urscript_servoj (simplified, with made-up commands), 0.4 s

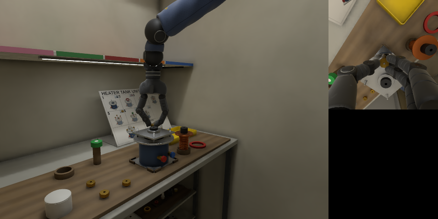R joints 118 19 -146 81 -47 32 -65, 923 -240 156, 0 1 -100, -80 -60 0, 12, tips 0 -19 176, 15 17 178, -15 15 177. Torso joints 724. Base. Camera 369 310 344, 66 -73 -17, -74 -67 1
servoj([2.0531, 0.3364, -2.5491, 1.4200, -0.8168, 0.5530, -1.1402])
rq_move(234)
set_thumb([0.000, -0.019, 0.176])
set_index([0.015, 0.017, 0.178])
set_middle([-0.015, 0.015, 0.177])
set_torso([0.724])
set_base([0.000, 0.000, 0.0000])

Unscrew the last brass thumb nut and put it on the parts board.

servoj([2.0584, 0.3307, -2.5622, 1.4208, -0.8031, 0.5678, -1.9066])
rq_move(255)
set_thumb([0.000, -0.003, 0.169])
set_index([0.015, 0.002, 0.172])
set_middle([-0.015, 0.005, 0.173])
set_base([0.000, 0.000, -0.0001])
